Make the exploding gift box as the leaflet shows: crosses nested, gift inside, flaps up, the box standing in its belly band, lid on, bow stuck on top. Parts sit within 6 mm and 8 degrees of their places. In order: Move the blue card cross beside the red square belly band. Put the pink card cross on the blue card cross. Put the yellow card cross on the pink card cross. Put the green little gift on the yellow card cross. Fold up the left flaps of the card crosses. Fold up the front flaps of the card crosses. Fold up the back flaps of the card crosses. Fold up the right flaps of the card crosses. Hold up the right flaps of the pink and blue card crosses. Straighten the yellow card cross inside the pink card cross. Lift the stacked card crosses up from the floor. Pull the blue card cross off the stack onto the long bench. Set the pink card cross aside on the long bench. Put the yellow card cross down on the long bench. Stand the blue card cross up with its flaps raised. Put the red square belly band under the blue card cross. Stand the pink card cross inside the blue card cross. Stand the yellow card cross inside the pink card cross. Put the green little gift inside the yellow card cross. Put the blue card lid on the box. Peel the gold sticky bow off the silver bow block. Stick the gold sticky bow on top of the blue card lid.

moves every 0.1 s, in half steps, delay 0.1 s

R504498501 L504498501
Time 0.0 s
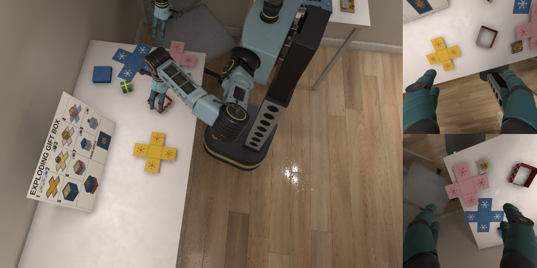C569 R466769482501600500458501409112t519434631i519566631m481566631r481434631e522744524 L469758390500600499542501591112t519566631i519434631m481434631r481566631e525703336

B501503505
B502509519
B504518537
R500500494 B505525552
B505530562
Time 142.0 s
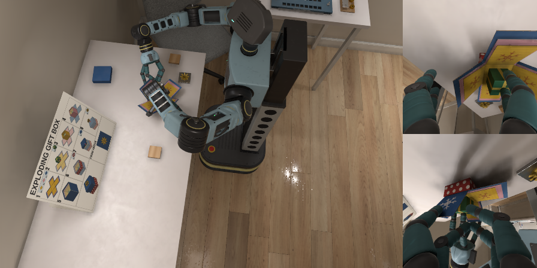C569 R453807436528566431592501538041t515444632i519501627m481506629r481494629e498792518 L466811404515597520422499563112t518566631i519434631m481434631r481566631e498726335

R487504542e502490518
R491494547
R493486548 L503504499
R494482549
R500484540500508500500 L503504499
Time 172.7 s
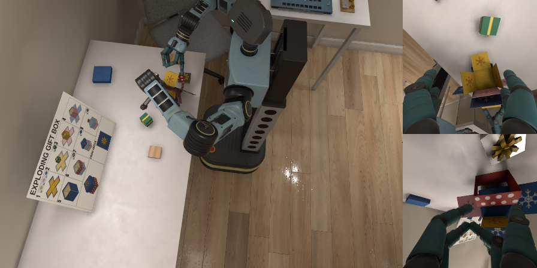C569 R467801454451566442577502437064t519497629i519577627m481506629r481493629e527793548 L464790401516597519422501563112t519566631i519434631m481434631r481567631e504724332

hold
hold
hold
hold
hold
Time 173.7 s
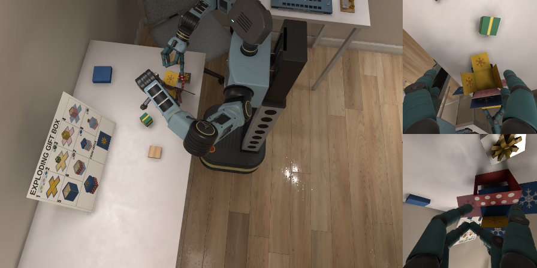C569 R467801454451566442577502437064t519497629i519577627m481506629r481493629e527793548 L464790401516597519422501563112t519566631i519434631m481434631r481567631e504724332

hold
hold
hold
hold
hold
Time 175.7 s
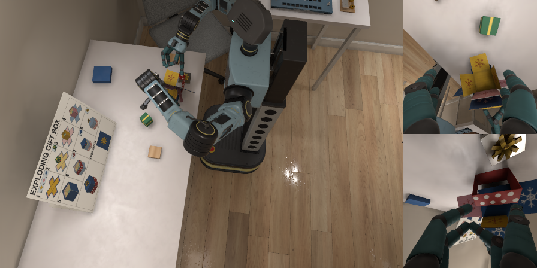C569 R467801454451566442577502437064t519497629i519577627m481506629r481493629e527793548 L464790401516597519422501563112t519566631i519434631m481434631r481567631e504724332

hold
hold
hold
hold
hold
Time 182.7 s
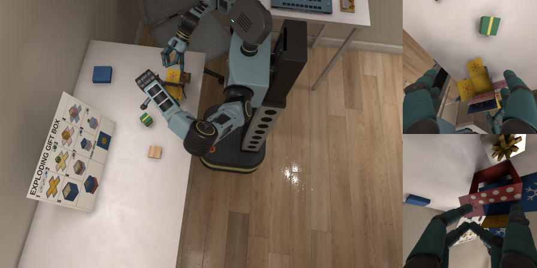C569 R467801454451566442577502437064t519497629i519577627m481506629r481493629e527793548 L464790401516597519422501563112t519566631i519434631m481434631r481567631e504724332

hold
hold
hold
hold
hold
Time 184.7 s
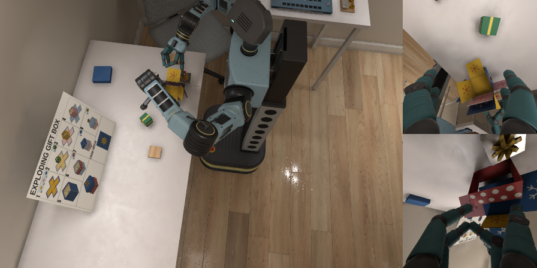C569 R467801454451566442577502437064t519497629i519577627m481506629r481493629e527793548 L464790401516597519422501563112t519566631i519434631m481434631r481567631e504724332

hold
hold
hold
hold
hold
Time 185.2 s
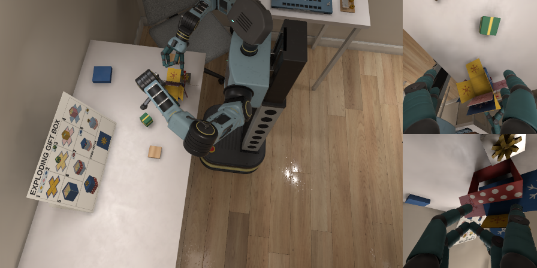C569 R467801454451566442577502437064t519497629i519577627m481506629r481493629e527793548 L464790401516597519422501563112t519566631i519434631m481434631r481567631e504724332

hold
hold
hold
hold
hold
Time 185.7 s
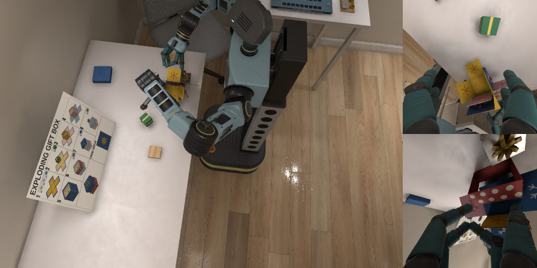C569 R467801454451566442577502437064t519497629i519577627m481506629r481493629e527793548 L464790401516597519422501563112t519566631i519434631m481434631r481567631e504724332

hold
hold
hold
hold
hold
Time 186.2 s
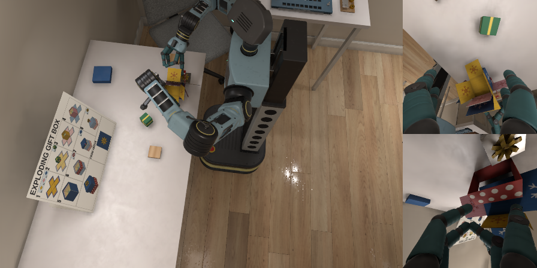C569 R467801454451566442577502437064t519497629i519577627m481506629r481493629e527793548 L464790401516597519422501563112t519566631i519434631m481434631r481567631e504724332

hold
hold
hold
hold
hold
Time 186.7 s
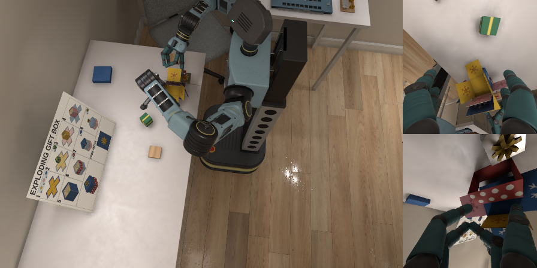C569 R467801454451566442577502437064t519497629i519577627m481506629r481493629e527793548 L464790401516597519422501563112t519566631i519434631m481434631r481567631e504724332

hold
hold
hold
hold
hold
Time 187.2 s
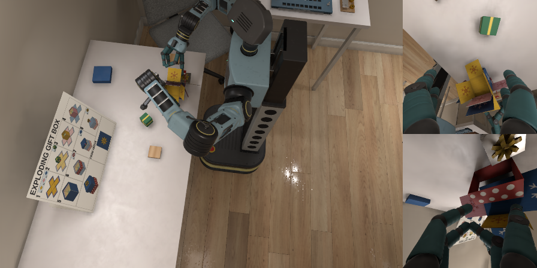C569 R467801454451566442577502437064t519497629i519577627m481506629r481493629e527793548 L464790401516597519422501563112t519566631i519434631m481434631r481567631e504724332

hold
hold
hold
hold
hold
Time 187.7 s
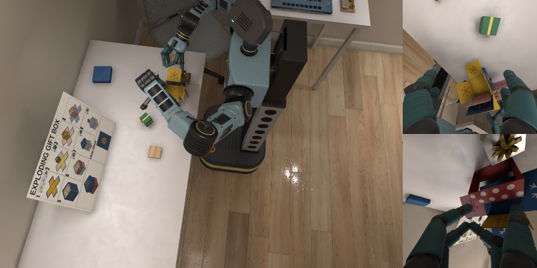C569 R467801454451566442577502437064t519497629i519577627m481506629r481493629e527793548 L464790401516597519422501563112t519566631i519434631m481434631r481567631e504724332

hold
hold
hold
hold
hold
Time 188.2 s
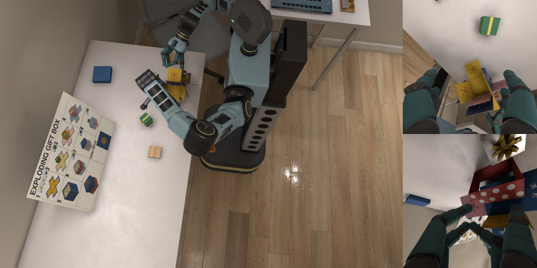C569 R467801454451566442577502437064t519497629i519577627m481506629r481493629e527793548 L464790401516597519422501563112t519566631i519434631m481434631r481567631e504724332

hold
hold
hold
hold
hold
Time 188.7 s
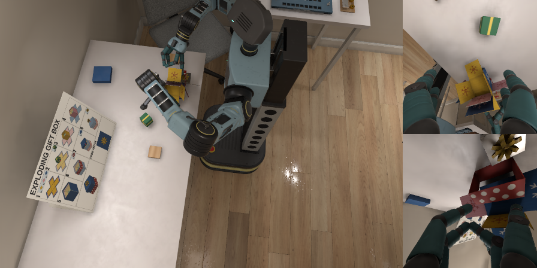C569 R467801454451566442577502437064t519497629i519577627m481506629r481493629e527793548 L464790401516597519422501563112t519566631i519434631m481434631r481567631e504724332

hold
hold
hold
hold
hold
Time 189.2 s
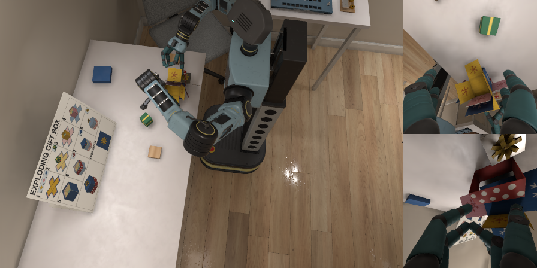C569 R467801454451566442577502437064t519497629i519577627m481506629r481493629e527793548 L464790401516597519422501563112t519566631i519434631m481434631r481567631e504724332

hold
hold
hold
hold
hold
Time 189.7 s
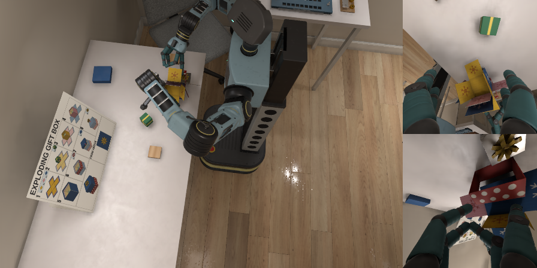C569 R467801454451566442577502437064t519497629i519577627m481506629r481493629e527793548 L464790401516597519422501563112t519566631i519434631m481434631r481567631e504724332

hold
hold
hold
hold
hold
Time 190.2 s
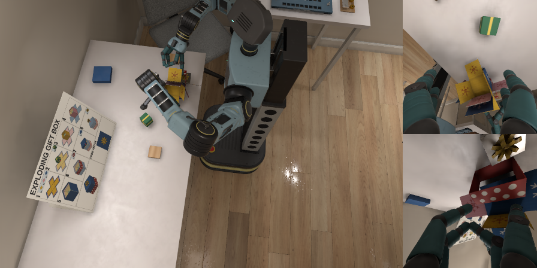C569 R467801454451566442577502437064t519497629i519577627m481506629r481493629e527793548 L464790401516597519422501563112t519566631i519434631m481434631r481567631e504724332

hold
hold
hold
hold
hold
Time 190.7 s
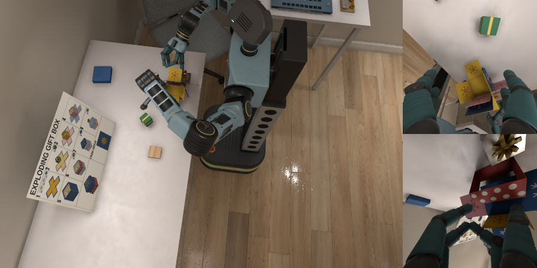C569 R467801454451566442577502437064t519497629i519577627m481506629r481493629e527793548 L464790401516597519422501563112t519566631i519434631m481434631r481567631e504724332

hold
hold
hold
hold
hold
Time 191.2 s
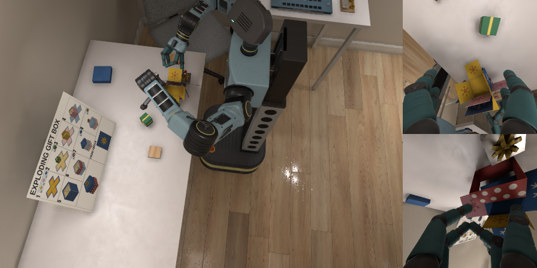C569 R467801454451566442577502437064t519497629i519577627m481506629r481493629e527793548 L464790401516597519422501563112t519566631i519434631m481434631r481567631e504724332

hold
hold
hold
hold
hold
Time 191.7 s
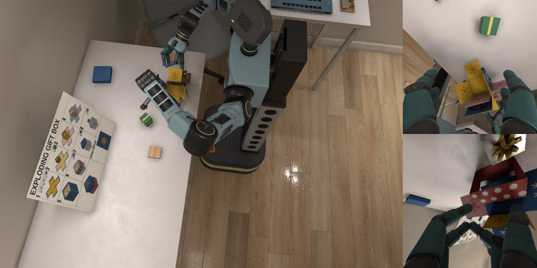C569 R467801454451566442577502437064t519497629i519577627m481506629r481493629e527793548 L464790401516597519422501563112t519566631i519434631m481434631r481567631e504724332

hold
hold
hold
hold
hold
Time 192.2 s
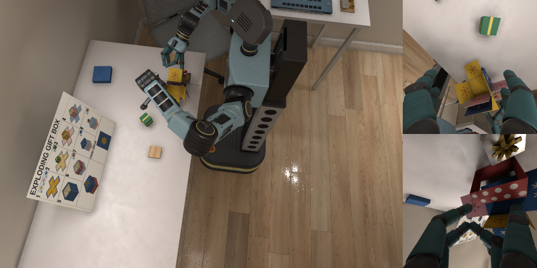C569 R467801454451566442577502437064t519497629i519577627m481506629r481493629e527793548 L464790401516597519422501563112t519566631i519434631m481434631r481567631e504724332

hold
hold
hold
hold
hold
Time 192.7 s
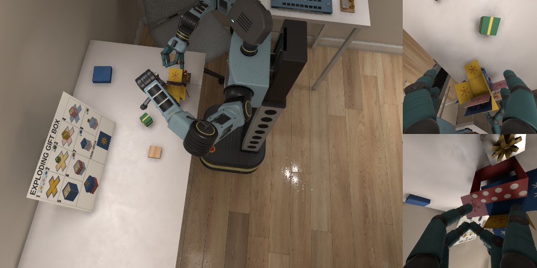C569 R467801454451566442577502437064t519497629i519577627m481506629r481493629e527793548 L464790401516597519422501563112t519566631i519434631m481434631r481567631e504724332

hold
hold
hold
hold
hold
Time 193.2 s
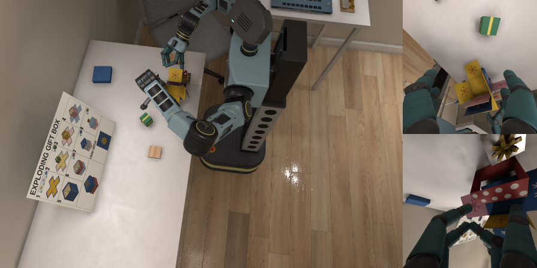C569 R467801454451566442577502437064t519497629i519577627m481506629r481493629e527793548 L464790401516597519422501563112t519566631i519434631m481434631r481567631e504724332

hold
hold
hold
hold
hold
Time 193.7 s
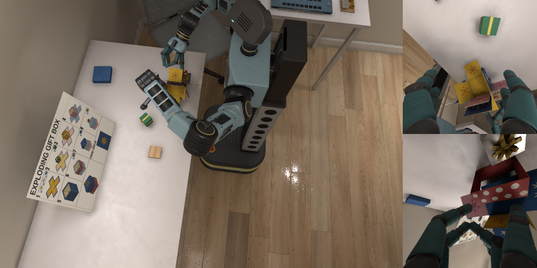C569 R467801454451566442577502437064t519497629i519577627m481506629r481493629e527793548 L464790401516597519422501563112t519566631i519434631m481434631r481567631e504724332

hold
hold
hold
hold
hold
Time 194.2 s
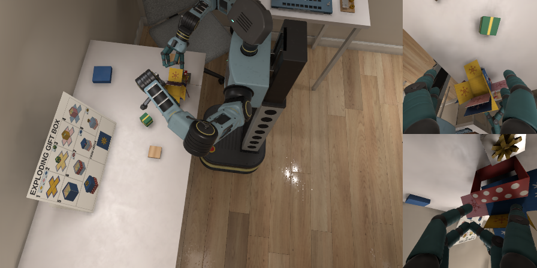C569 R467801454451566442577502437064t519497629i519577627m481506629r481493629e527793548 L464790401516597519422501563112t519566631i519434631m481434631r481567631e504724332

hold
hold
hold
hold
hold
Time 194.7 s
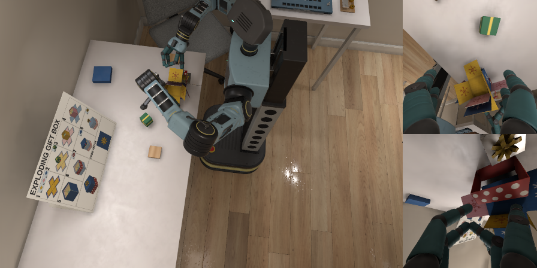C569 R467801454451566442577502437064t519497629i519577627m481506629r481493629e527793548 L464790401516597519422501563112t519566631i519434631m481434631r481567631e504724332

R502498508
R502498518
R505496532
R507494540
R508494543
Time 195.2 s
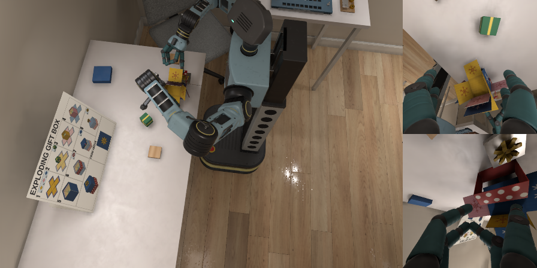C569 R467801457451566442577502437064t519497629i519577627m481506629r481493629e529792550 L464790401516597519422501563112t519566631i519434631m481434631r481567631e504724332

R507494540
R505494532
R505496522
R504496512
hold
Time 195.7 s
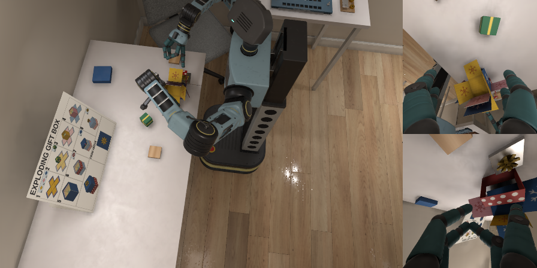C569 R468800464451566442577502437064t519497629i519577627m481506629r481493629e537786555 L464790401516597519422501563112t519566631i519434631m481434631r481567631e504724332

hold
hold
hold
hold
hold
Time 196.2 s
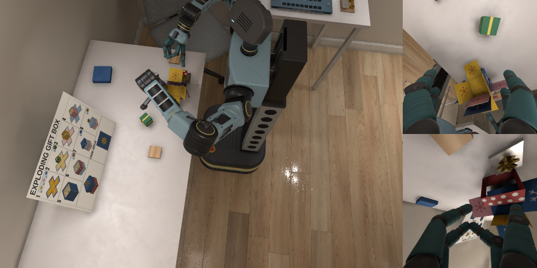C569 R468800464451566442577502437064t519497629i519577627m481506629r481493629e538785555 L464790401516597519422501563112t519566631i519434631m481434631r481567631e503724332

R502492501e499500497 L503492499e496496499
R502480501e499488497 L503480499e496484499
R503464499e499470497 L503464499e497466501
R501448498e497454498 L503448499e499452502
R501434498e494446498 L502434501e501442503
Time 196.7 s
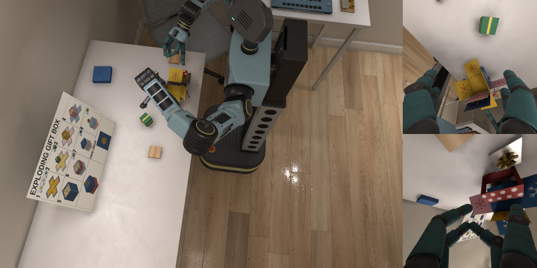C569 R468796465452566442577502437064t519497629i519577627m481506629r481493629e538784555 L464786401516597519422501563112t519566631i519434631m481434631r481567631e503722332

R503432499e494444498 L500432500e501442503
R503436499e496446499 L500436500e499444502
R503442499e498446499 L503442499e499446502
R502444501e498446499 L503444499e499446502
R502448501e500448500 L503450499e499448502
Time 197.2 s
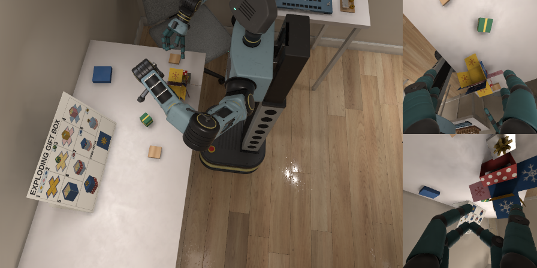C569 R468783465451566442577502437064t519497629i519577627m481506629r481493629e537772555 L464773401516597519422501563112t519566631i519434631m481434631r481567631e504711332

R502450501e500450500 L503450499e499450502
R501450498e498452499 L503450499e497450501
R501448498e498448499 L503448499e497448501
R503446499e498446499 L503446499e497446501
R503446499e500446500 L503446499e497446501
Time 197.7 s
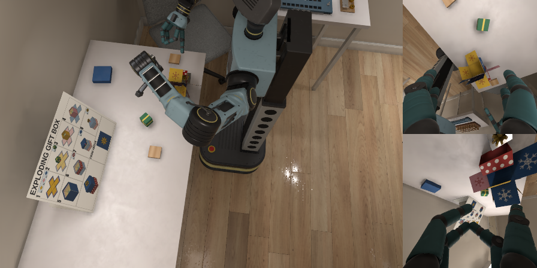C569 R468773465451566442577502437064t519497629i519577627m481506629r481493629e537762555 L464763401516597519422501563112t519566631i519434631m481434631r481567631e504700332

R503452499e503448499 L503452499e496446502
R503464499e504454501 L503464499e494454501
hold
L500490500
R503496499
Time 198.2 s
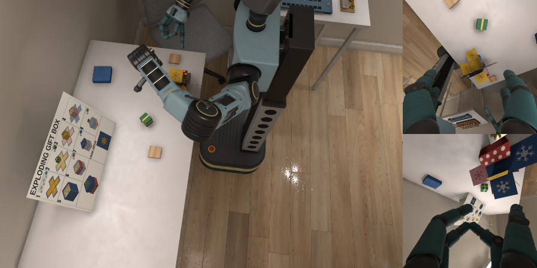C569 R468765465451566442577502437064t519497629i519577627m481506629r481493629e538752555 L464755401516597519422501563112t519566631i519434631m481434631r481567631e503690332

hold
L503498499
hold
hold
hold
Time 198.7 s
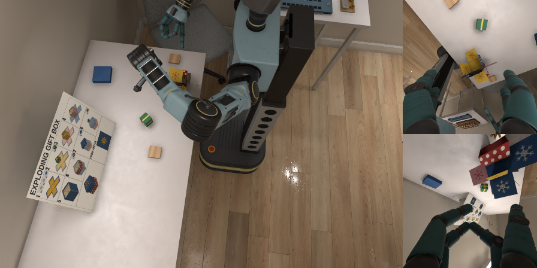C569 R468765465451566442577502437064t519497629i519577627m481506629r481493629e538751555 L464755401516597519422501563112t519566631i519434631m481434631r481567631e503690332

hold
B496503500
B485509500
B471517500
B460523500
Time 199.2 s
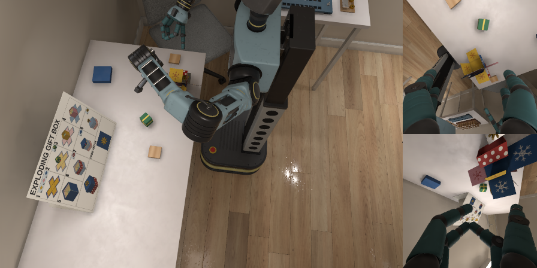C569 R470765463452566442577501437064t519497629i519577627m481506629r481493629e540751553 L466756400517597519422501563112t519566631i519434631m481434631r481567631e506690330

B455526500
B457525499
B466520499
B479512500
R489504510
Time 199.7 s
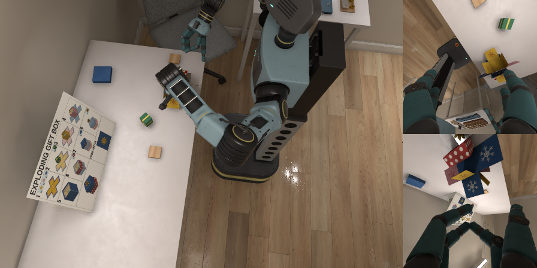C569 R491764446451566443577502437064t519497629i519577627m481506629r481493629e559751539 L488755383516597519422500563112t519566631i519434631m481434631r481567631e524690315

hold
hold
hold
hold
hold
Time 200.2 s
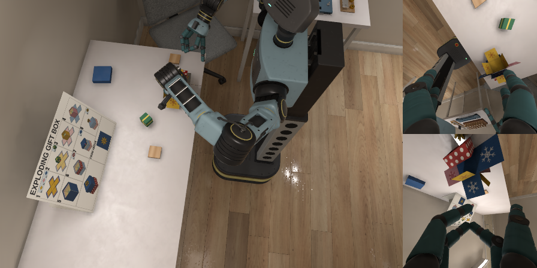C569 R490765447452566442577501437064t519497629i519577627m481506629r481493629e561751538 L486755384516597519422501563112t519566631i519434631m481434631r481567631e526690314

hold
hold
hold
hold
hold
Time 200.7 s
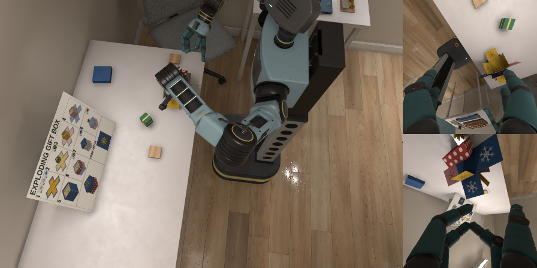C569 R490765447451566442577501437064t519497629i519577627m481506629r481493629e561751538 L487755384516597519422501563112t519566631i519434631m481434631r481567631e526690314

hold
hold
hold
hold
hold
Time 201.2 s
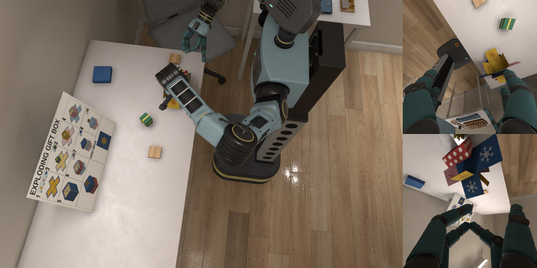C569 R491765447451566442577502437064t519497629i519577627m481506629r481493629e561751538 L487755384516597519422501563112t519566631i519434631m481434631r481567631e526690314

hold
hold
hold
hold
hold
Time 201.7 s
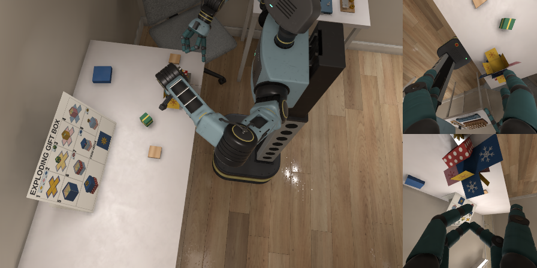C569 R491765447451566442577502437064t519497629i519577627m481506629r481493629e561751538 L487755384516597519422501563112t519566631i519434631m481434631r481567631e526690314

hold
hold
hold
hold
hold
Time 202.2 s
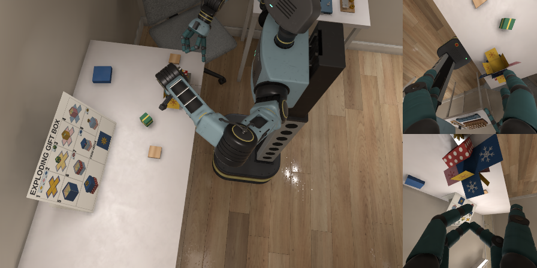C569 R491765447451566442577502437064t519497629i519577627m481506629r481493629e561751538 L487755384516597519422501563112t519566631i519434631m481434631r481567631e526690314

hold
hold
hold
hold
hold
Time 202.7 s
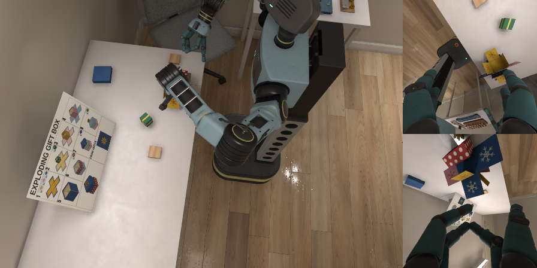C569 R491765447451566442577502437064t519497629i519577627m481506629r481493629e561751538 L487755384516597519422501563112t519566631i519434631m481434631r481567631e526690314

hold
hold
hold
hold
hold
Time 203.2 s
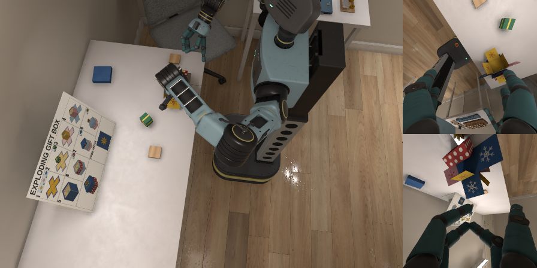C569 R491765447451566442577502437064t519497629i519577627m481506629r481493629e561751538 L487755384516597519422501563112t519566631i519434631m481434631r481567631e526690314

hold
hold
hold
hold
hold
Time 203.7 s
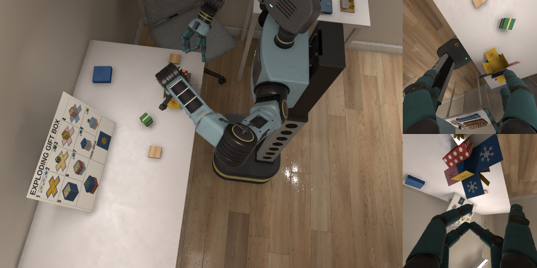C569 R491765447451566442577502437064t519497629i519577627m481506629r481493629e561751538 L487755384516597519422501563112t519566631i519434631m481434631r481567631e526690314

hold
hold
hold
hold
hold
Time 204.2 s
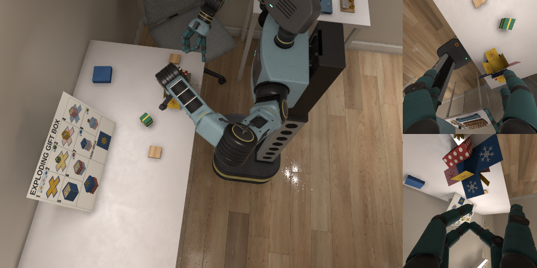C569 R491765447451566442577502437064t519497629i519577627m481506629r481493629e561751538 L487755384516597519422501563112t519566631i519434631m481434631r481567631e526690314

hold
hold
hold
hold
hold
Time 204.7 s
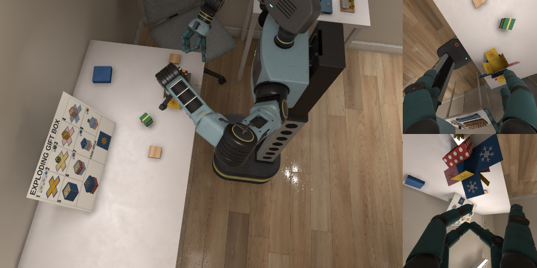C569 R491765447451566442577502437064t519497629i519577627m481506629r481493629e561751538 L487755384516597519422501563112t519566631i519434631m481434631r481567631e526690314

hold
hold
hold
hold
hold
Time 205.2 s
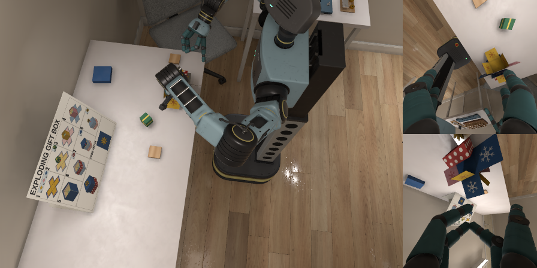C569 R491765447451566442577502437064t519497629i519577627m481506629r481493629e561751538 L487755384516597519422501563112t519566631i519434631m481434631r481567631e526690314

hold
hold
hold
R501500498501502498500t500473502i500466508m500525502r500476502 L501502498502504504500t500488500i500513500m500512500r500487500
R499500494503506495500t500466503i500465504m500537502r500464502 L502504497502510508500
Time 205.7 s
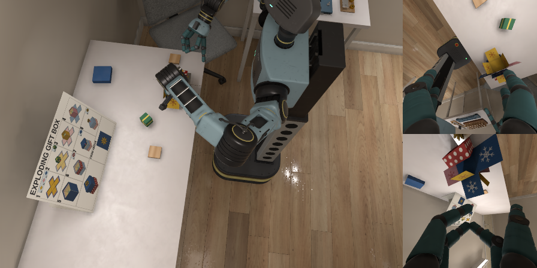C569 R491765447451566442577502437064t519496629i519576628m481506629r481493629e561751538 L487755384516597519422501563112t519566631i519435631m481434631r481566631e526690314

R498500492507510490500t500462502i500477501m500539502r500461502 L500508493505518515500t500489500i500512500m500511500r500488500
R496498488510512488500t500475500 L498510492504526519500t500489500i500511500m500511500r500489500
R494498487512514486500m500513499 L497512491506530523500t500489500i500512500m500511500r500488500
R495498485513514484500 L497512491505530525500t500489500i500512500m500511500r500488500
R494498487511516483500 L499512490507530526500t500489500i500511500m500511500r500488500
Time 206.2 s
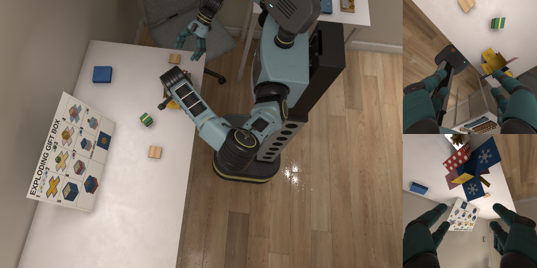C569 R490765445453572450573500431079t519452631i519548631m481547631r481453632e554754534 L486757383508598520433490574075t519546631i519454631m481453631r481546631e528692311

R495498485511516483500 L499512490507530526500t500489500i500511500m500511500r500488500
R495498485513516484500 L499510490507532526500t500497500i500505500m500505500r500495500
R494500484513514484500 L497510491505532525500t500487497i500522496m500521496r500479496
R493500486513514484500 L497512491505532525500t500496499i500506499m500506499r500494499
R494500487511514483500 L497514491506530523500t500484497i500521495m500522495r500478495
